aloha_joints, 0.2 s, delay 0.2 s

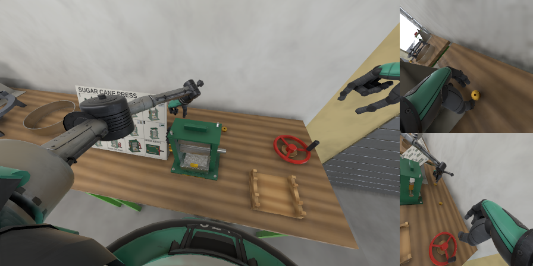R joints 58 89 -45 103 121 -60 -33, 458 -345 346, 11 20 -97, 71 67 21, 21, tips 15 22 125, 15 73 126, 6 44 74, -10 40 66, -22 39 59. L joints 72 16 -85 47 40 -85 107, 628 225 67, 0 0 -100, -35 -94 0, 40, tips 14 -19 124, 24 -74 126, 7 -74 126, -10 -40 66, -21 -39 59. Torso joints 343. Base. Head 10 48. Camera 94 14 575, 63 12 -77, 17 -98 -1
[1.257, 0.286, -1.491, 0.824, 0.704, -1.491, 1.870, 0.42, 0.014, -0.019, 0.124, 0.024, -0.074, 0.126, 0.007, -0.074, 0.126, -0.010, -0.040, 0.066, -0.021, -0.039, 0.059, 1.014, 1.560, -0.782, 1.801, 2.115, -1.046, -0.584, 0.22, 0.015, 0.022, 0.125, 0.015, 0.073, 0.126, 0.006, 0.044, 0.074, -0.010, 0.040, 0.066, -0.022, 0.039, 0.059, 0.343, 0.000, 0.000, 0.000, 0.174, 0.839]

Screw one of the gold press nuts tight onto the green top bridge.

[1.234, 0.269, -1.494, 0.785, 0.692, -1.457, 1.873, 0.52, 0.015, -0.014, 0.124, 0.024, -0.079, 0.126, 0.007, -0.079, 0.126, -0.010, -0.040, 0.066, -0.021, -0.039, 0.059, 1.014, 1.559, -0.782, 1.801, 2.115, -1.046, -0.584, 0.23, 0.015, 0.022, 0.125, 0.015, 0.073, 0.126, 0.006, 0.044, 0.074, -0.010, 0.040, 0.066, -0.021, 0.040, 0.059, 0.343, 0.000, 0.000, 0.000, 0.174, 0.839]
